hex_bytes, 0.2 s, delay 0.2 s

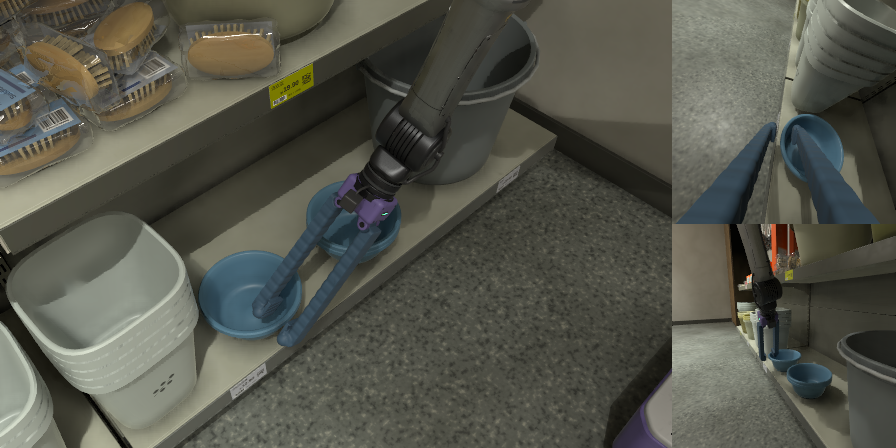R -107 970 625, -53 81 -26, -67 -21 71, 40. Camera 1200, -1 75 66, 100 1 0

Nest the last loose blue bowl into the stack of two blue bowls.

800800800800800800C97
